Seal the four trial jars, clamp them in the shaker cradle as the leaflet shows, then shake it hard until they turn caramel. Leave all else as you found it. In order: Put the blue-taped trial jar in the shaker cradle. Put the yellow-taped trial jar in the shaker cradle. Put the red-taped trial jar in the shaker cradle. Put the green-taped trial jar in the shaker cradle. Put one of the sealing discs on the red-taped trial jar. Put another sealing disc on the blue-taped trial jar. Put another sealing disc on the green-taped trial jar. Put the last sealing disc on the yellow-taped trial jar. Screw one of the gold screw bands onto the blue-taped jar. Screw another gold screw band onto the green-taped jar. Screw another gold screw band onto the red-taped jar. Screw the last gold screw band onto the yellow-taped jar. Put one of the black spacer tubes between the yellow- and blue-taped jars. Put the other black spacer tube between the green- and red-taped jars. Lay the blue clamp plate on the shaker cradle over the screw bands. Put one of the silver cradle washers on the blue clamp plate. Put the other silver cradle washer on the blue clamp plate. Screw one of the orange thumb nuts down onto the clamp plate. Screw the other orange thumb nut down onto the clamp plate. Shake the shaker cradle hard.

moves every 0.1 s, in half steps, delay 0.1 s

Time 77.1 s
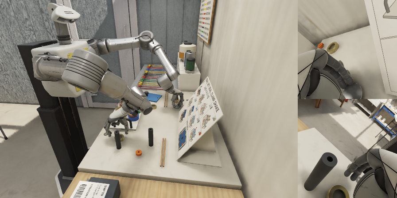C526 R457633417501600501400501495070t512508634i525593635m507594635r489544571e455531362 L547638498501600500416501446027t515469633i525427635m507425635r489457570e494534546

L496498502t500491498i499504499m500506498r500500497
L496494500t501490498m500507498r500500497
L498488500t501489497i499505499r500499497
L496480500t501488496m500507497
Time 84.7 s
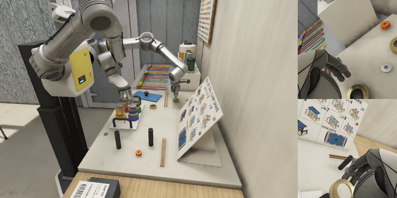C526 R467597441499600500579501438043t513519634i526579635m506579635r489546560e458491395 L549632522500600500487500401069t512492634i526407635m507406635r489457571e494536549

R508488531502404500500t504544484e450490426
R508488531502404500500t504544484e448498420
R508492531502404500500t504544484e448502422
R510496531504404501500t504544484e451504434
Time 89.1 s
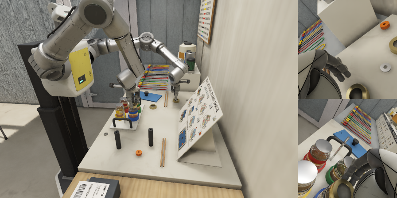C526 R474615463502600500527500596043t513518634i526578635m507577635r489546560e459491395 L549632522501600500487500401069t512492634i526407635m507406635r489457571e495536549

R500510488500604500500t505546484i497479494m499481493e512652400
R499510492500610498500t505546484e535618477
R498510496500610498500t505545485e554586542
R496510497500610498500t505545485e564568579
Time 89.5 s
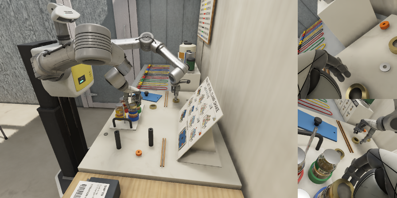C526 R475615461500600499583501555043t513519634i526578635m506577634r489546560e461517374 L549632522501600501487501401069t512492634i526407635m507406635r489457571e494536549

R496510497498610498500t505545484e567564598
R496512497496608500500t505545485e559564603
R494512497496608500500t505545485e549550603
R492512497496608500500t505545484e538504606
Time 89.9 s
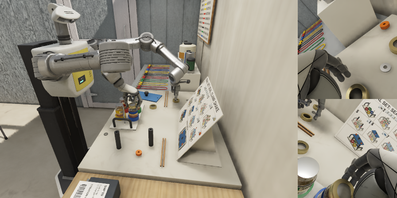C526 R475615460500600500598500481043t513518634i526578635m506577634r489546560e472529391 L549632522501600500487500401069t512492634i526407635m507406635r489457571e494536549

R492512497496608500500t505545484e524460610
R492512499498608500500t505545484e512460595
R492512499498608502500t505545484e506478566
R494512499498608502500t505545485e506506535
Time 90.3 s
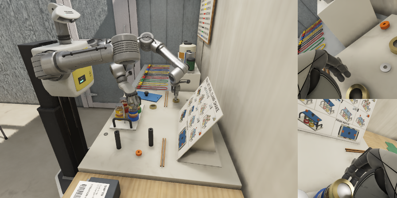C526 R474615460500600500557500418043t513519634i526578635m506577634r489546560e477524411 L549632522501600500487500401069t512492634i526407635m507406635r489457571e495536549

R494512499500608502500t505545485
R492512499500608502500t505545485
R494512499500608502500t505545484
R494514501500608502500t505545484
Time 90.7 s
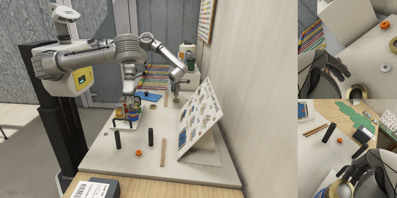C526 R473615460499600500483500401043t513518634i526578635m506577634r489546560e478527414 L549632522501600500487500401069t512492634i526407635m507406635r489457571e494536549

R496514500502608500500t505545484
R496516500502608500500t505545484
R498516500502608500500t505545484
R498516500502608502500t505545485
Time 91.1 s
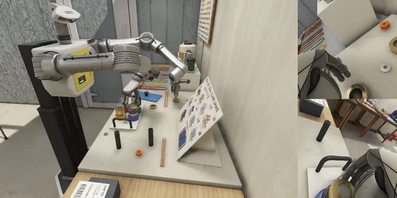C526 R472616461500600501419500441043t513518634i526578635m506576634r489546560e478535404 L549632522501600500487500401069t512492634i526407635m507406635r489457571e494536549

R498518500502608502500t505545485
R500518500502608500500t505545485
R500520500502608500500t505545485
R500520498502610500500t505545485
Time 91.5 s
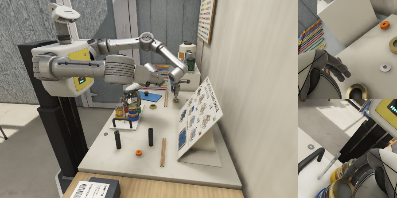C526 R472616462501600501401501514043t513518634i526578635m506576634r489546560e472539387 L549632522501600500487500401069t512492634i526407635m507406635r489457571e494536549

R502520498502610502500t505546485
R502518498502598502500t505546484
R500518496502584500500t505546484
R498514496502570500500t505545484
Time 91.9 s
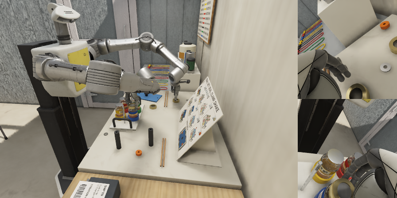C526 R473616463501600501436500577042t513518634i527578635m506576633r489546560e463539370 L549632522501600500487500401069t512492634i526407635m507406635r489457571e494536549

R495512495502562500500t505545484
R496512497500554500500t505545485
R496514499500548502500t505545485
R496514499500544502500t505545485
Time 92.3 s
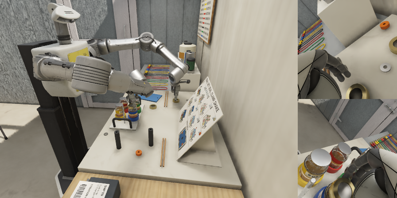C526 R474617462502600500476500597042t513518634i527578635m506576633r489546560e457534364 L549632522501600500487500401069t512492634i526407635m507406635r489457571e494536549

R498512496500538500500t505545485
R496512497500526500500t505545485
Rt505545485
Rt505545485
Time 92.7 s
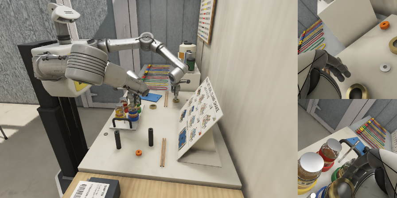C526 R474617462502600500500500600042t513518634i527578635m506576634r489546560e456527364 L549632522501600500487500401069t512492634i526407635m507406635r489457571e494536549

Rt505545485
Rt504539488i497481495m500484495 Lt500498500i500502500m500501500
R496510499t501517497i499492498m500493498 L498508500t501495500i500505500m500505500
R496508499t500499500i499500500m500499500 L498520502t501495500i500506500
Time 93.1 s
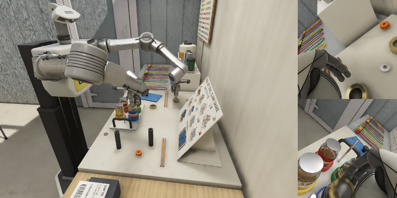C526 R474617462502600500501500600042t513518634i527578635m506576634r489546560e456527364 L549632522501600500487500401069t512492634i526407635m507406635r489457571e494536549

R496504499i499500500m500501500 L499526504t501495500i500506500m500505500
R496498499t500499500i499500500 L498524502t501496500i500505500m500505500
R497478492500494500500i500501500 L498518502t501496500i500505500m500505500
R500458484500482500500t500499500i500502500m500501500 L498512502t501496500i500505500m500505500
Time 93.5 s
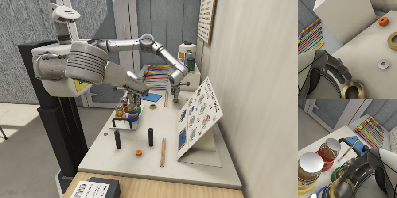C526 R474617462501600500501500600047t513516634i527581635m505578634r489546560e455526364 L550637522500600500487500401056t513486634i526414635m507412635r489457571e495540548

R507450463500456500500t499495499i500506500m500506500r500499502 L500504500t501496500i500505500m500505500
R514454438498428500500t499494500i499510500m501511501r500499506 L498502500i500505500m500505500
R521462423498410500500t499496500i499508500m501510501r500499506 Lt500501500i500499500m500505500
R522468421500402500500i499503500r500499506 Lt500496500i500502500m500502499
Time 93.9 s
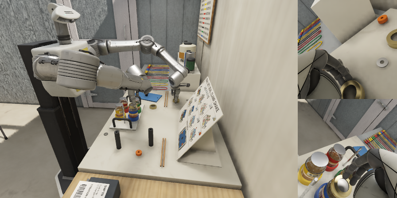C526 R476608454502600500472501596056t512512633i527587635m506583634r489546562e451530358 L550639523501600500487501401049t513483634i526419635m507418636r489457571e495541548

R521474425498402502500t500501500r500499505 Lt502478496i499510498m500509497r500499498
R519478425496404502500r500498504e533496534 Lt504462490i498518496m499516494r500500497
R521480423496402500500r500499503e533486538 Lt505456485i497521494m499520493r500500497
R520478421496402499500e529482537 L498496500t504458486r500500497
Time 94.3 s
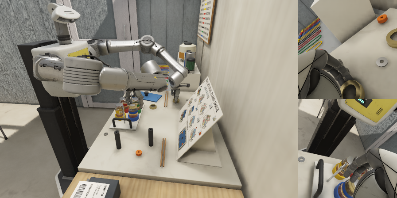C526 R480602437501600502417500556062t512511633i526590635m506589635r489544570e454533360 L550639522501600500487501401045t513481634i526420635m507420635r489456570e495541548

R519478423494404499500e522480530 L494478499500498500500t504457485i497523494m500521493r500500497
R519480423494404501500e520476530 L489454495500492500500t504458485r500500497
R519480423494402501500e512450529 L470434484500474500500t504457485r500500497
R518480421494402499500e500418530 L444430473500454500500t504457485r500499497
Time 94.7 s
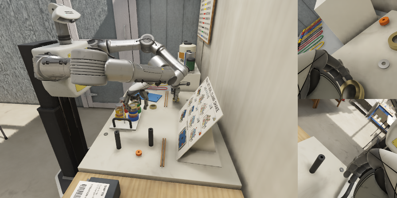C526 R485598421501600503401501489062t512512633i526590635m506589635r489544571e457528365 L549634522501600500490500401044t514480634i526420635m506420635r489457566e495538549

R520480421496402499500e487408524 L423434461500438500500t504457485r500499497
R522480421496404499500e476416515 L410442455500430502500t504457485r500499497e500484486
R522478419496402499500e465438494 L405450451500424502500t504457485r500499498
R520478417496402499500e450458472 L403456450500420502500t504457485
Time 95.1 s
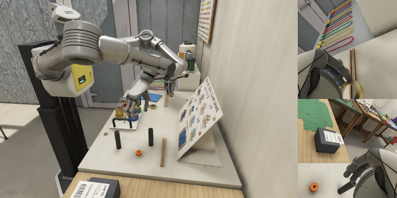C526 R488595406500600503425502434062t512512633i526590635m506589635r489544571e453511368 L538623516502600500523500403044t514480634i526420635m506420635r489456563e494531548

R520480419496402499500e438472455 L401462448498418502500t504457485r500498499
R518480421498402498500e427480447 L399466448499418504500t504457485
R519482425498404498500e413496434 L399470450499418504500t503457485
R519486425498406496500 L399470448499418504500t503457485
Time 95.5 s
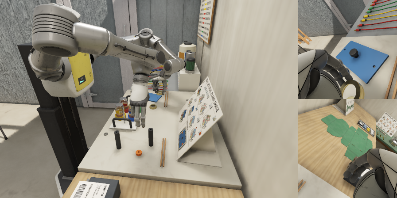C526 R493591389499600502485502401062t512512633i526590635m506589635r489544571e439504358 L518614505502600501572499430044t514480634i526420635m506420635r489454561e493530551

R516490435498420496500 L400472446498416502500t503457485
R512492450498438496500 L400474446498416502500t503457485e491492543
R506494471498464498500 L401482448496416502500t503457485
L403490450496418502500t503457485
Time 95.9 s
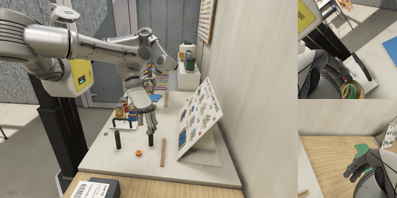C526 R498589373499600501548501413062t512512633i526590635m506589635r489544571e421506346 L494607493502600502599499489044t514480634i526420635m506420635r489453560e492528559

R500498502500496498500 L420502460497434504500t503457485
L444514471497456504500t503457485
L470514484496476502500t503457485
L487508494496490502500t503457485
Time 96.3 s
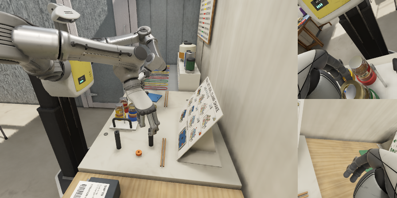C526 R498589372499600500554501416062t512512633i526590635m506589635r489544571e418506345 L478607484500600502594499534044t514480634i526420635m506420635r489453560e490527565

Lt503457485
Lt503457485
Lt503457485
Lt502457485
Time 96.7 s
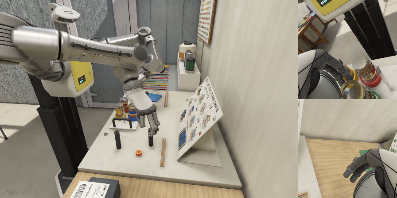C526 R498589372499600500554501416062t512512633i526590635m506589635r489544571e418506345 L477608483499600501592501539044t514480634i526420635m506420635r489453560e490528566

L499498504t502457485
R497496504 Lt502457485
L499500504t502457485
Lt502457485
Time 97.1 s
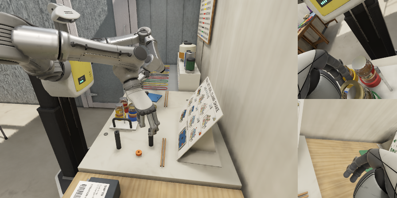C526 R498589372499600500554500416062t512512633i526590635m506589635r489544571e418506345 L477608483499600500592501539044t514480634i526420635m506420635r489453560e490528567

Lt502457485
Lt502457485
L494500501501500494500t502457485
L488508498506500481500t502457485
L483512496511500472500t502457485
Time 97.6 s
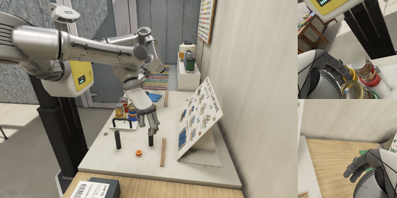C526 R498589372499600500554500416062t512512633i526590635m506589635r489544571e418506345 L477609483499600501592500539044t514480634i526420635m506420635r489453560e490528567

L486512498511500476500t502457485
L494508501506500485500t502457485
L503506506t502457485
L509506507497500504500t501457485
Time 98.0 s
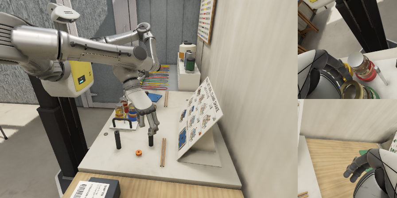C526 R498589372500600500554500416062t512512633i526590635m506589635r489544571e418506345 L475611482516598508591482538044t514480634i526420635m506420635r489453560e490521561

L509506507494500515500t501457485
L507506505491500521500t501457485
L502506504489500524500t501457485
L500508504490500519500t501457485
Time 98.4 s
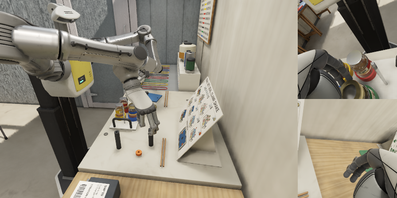C526 R498589372499600500554500416062t512512633i526590635m506589635r489544571e418506345 L477613483508600504592491539044t514480634i526420635m506420635r489453560e491527564

L500504502495500511500t501457485m500521494
Lt501457485
Lt501457485
Lt501457485m500521493
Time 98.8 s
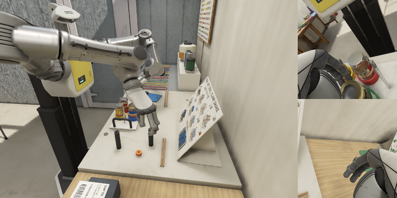C526 R498589372499600500554500416062t512512633i526590635m506589635r489544571e418506345 L477614483498600500592502539044t514480634i526420635m506420635r489453560e491532567

L498502502t501457485
L498510502t501457485
L498514502500516500500t501457485
L499514504500556500500t501457485
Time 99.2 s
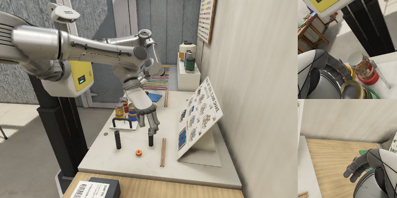C526 R498589372500600500554500416062t512512633i526590635m506589635r489544571e418506345 L477614483498600500592502539044t514480634i526420635m506420635r489453560e491532566

L497514504500592500500t500457485e519510409
L498514502502608500500t500457485e517504393
L499512504502610500500t505457485m500521492e510500390
L497514504502612500500t505457485e504492401
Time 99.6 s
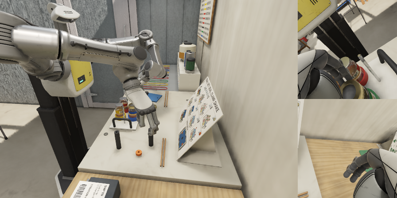C526 R498589372499600500554500416062t512512633i526590635m506589635r489544571e419506345 L477614483498600500599502485044t514480634i526420635m506420635r489453560e494533553

L497514506502612498500t505457485
L499514506502610498500t505457485
L499514506502610498500t505456485m500520493
L499514506502612498500t505456485
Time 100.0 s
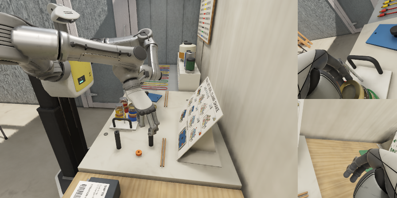C526 R498589372500600500554500416062t512512633i526590635m506589635r489544571e418506345 L477615483499600500559501419044t513481634i526421635m506421634r489453560e494529535

L501514506502610498500t505456485
L501514506502610500500t505456485e486468455
L501514508502610500500t505456485
L501514506502612498500t505456485
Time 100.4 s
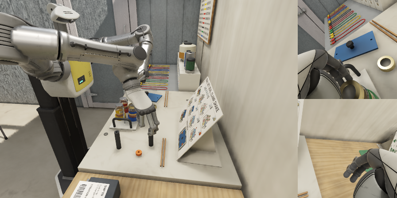C526 R498589372500600500554500416062t512512633i526590635m506589635r489544571e419506345 L477615483500600501485501401044t513481634i526421635m506422634r489453560e491522526

L503514506502612498500t505455485
R500498504 L503514506502610500500t505455485
L502514504500610500500t505455485
L502514504500610500500t505455485e493466537
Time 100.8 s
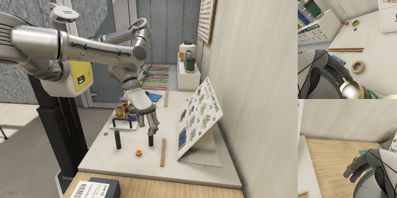C526 R498589372500600500554500416062t512512633i526590635m506589635r489544571e419506345 L477615483501600501419501442044t513482634i526422635m506422634r489453560e489513525

L502514504500610498500t505455485e492466549
L502516504500610500500t505455485e492470565
L500516502500610500500t505455485e492472578
L500516504500610500500t505455485e488474582
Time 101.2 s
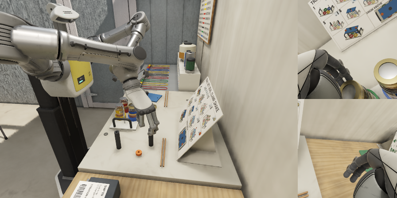C526 R498589372500600500554500416062t512512633i526590635m506589635r489544571e419506345 L477615482501600500401502516044t513482634i526422634m506422633r489453560e486504536

L499518504500610500500t505455485e489484588
L499518506500610502500t505455485e492504596
L499518506500612502500t505455485e493508573
L500520504498612502500t505455485e494492513
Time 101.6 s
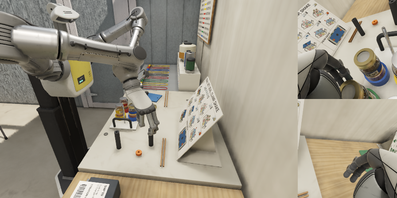C526 R498589372500600500554500416062t512512633i526590635m506589635r489544571e419506345 L477616482501600500441501581044t513482634i526422634m506422633r489453560e482498553

L500518502498610502500t505455485
L500516502498610502500t505455485
L499516504500604502500t505455485e496486392
L499516506502592500500t505455485e500500401
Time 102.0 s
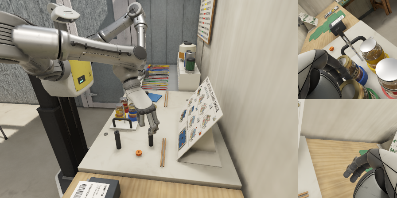C526 R498589372500600500554500416062t512512633i526590635m506589635r489544571e419506345 L476616482500600498516502599044t513482634i526422635m505422633r489453560e479491546

L499516506502578500500t505455485e501508409
L499516504502566500500t505455485e502516423
L499514504502558500500t505455485e499516426
L499514504502550500500t505455485e498516434
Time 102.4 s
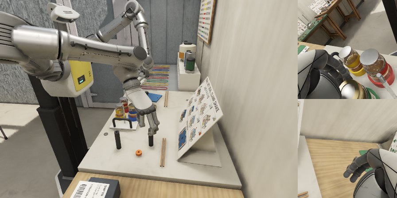C526 R498589372500600500554500416062t512512633i526590635m506589635r489544571e419506345 L476616483499600498567502574044t513482634i526421635m505422633r489453560e478490530

L499514504502546500500t505455485
L499516504502542500500t505455485
L499516504502534500500t505455485
Lt505455485e502516471
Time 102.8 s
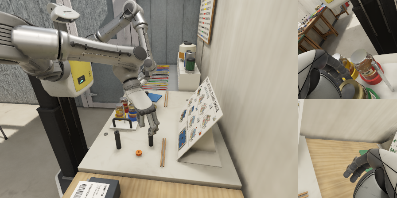C526 R498589372500600500554500416062t512512633i526590635m506589635r489544571e419506345 L476616483498600499585502552044t513482634i526421635m505422633r489453560e476490521

Lt505455485i498521495
Lt505455485
Lt505455485
Rt500498500i500502500m500503500 L499514506t502472493i498513497m501512497
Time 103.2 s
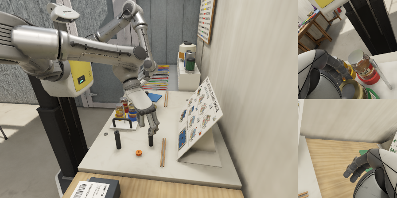C526 R498589372500600500554500416062t512512633i526590635m506589635r489544571e419506345 L476616483498600499590502543044t513482634i526421635m505422633r489453560e476491518

R498496502t499497500i500504500m500504500 L499510506t500495500i499502500m500502500
L500506504t500501500i499500500m500500501
R500498502m500502500 L500502504i500499500m500500501
L501490506500498500500t500501500m500500499
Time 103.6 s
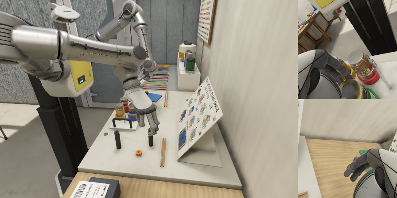C526 R498588372500600500554500416067t512509633i526593635m506593635r489544571e418506345 L476616483498600500590502543047t513483634i526420635m505421634r489453560e476491518

L501468510500490500500i500499500m500500499
R496498502 L502452520500470498500t500503499i500497500m500497499
L508454535500442498500t499506499i500491500m501491500r500502504
L516466546500420500500t499505500i500491500m501490501r500503507
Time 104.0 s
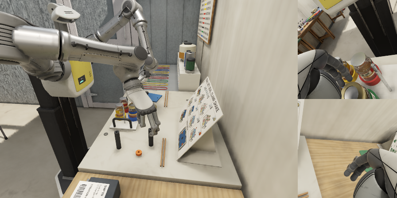C526 R498589372499600500554501416068t512509634i526594635m507593635r489544571e419506345 L477613484498600500588502548049t513485634i526419635m505420634r489453560e473486522

L521476554500410502500t500502500i499495500m502493501r500503507
L521482554500408502500m501498501r500501506
L519486552502408502500t500499501r500500504
L516486550502410500500t500499501r500500503
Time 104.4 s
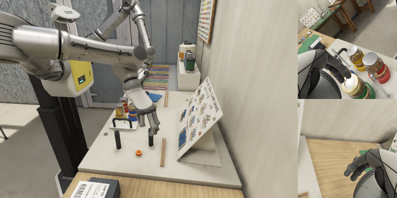C526 R498589372499600500554500416068t512509634i526594635m507593635r489544571e418506345 L481606494498600499540502592063t512489633i525410635m507410635r489457568e470479542

R496498500 L516488550500408500500
R498502512 L519488552500410500500t500499500
R501510540 L521490554500410500500
R503518568 L521490552502410500500e478554646
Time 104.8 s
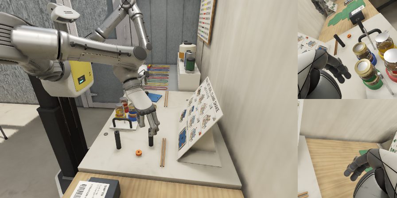C526 R498589372500600500554501416068t512509634i526594635m507593635r489544571e419506345 L484603503498600499482501598062t512488634i525411635m507410635r489457571e465477564

R506526594 L519490554502408500500e482580643
R507532606 L519488554502408498500e488578610
R506536612 L521488552502408498500e499554559
R504538610 L520488548502408498500e509524511
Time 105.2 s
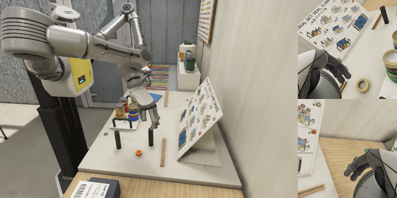C526 R499594390500600500554500416068t512509634i526594635m507593635r489544571e433506353 L489601515498600499420499560061t512488634i525411635m507410635r489457571e460491593

R504538610 L520488544502410498500e520506481
R504538608 L520490544502410498500e528498466
R503536606 L520490546502408498500e531496458
R503536604 L523492552504410500500e528500464
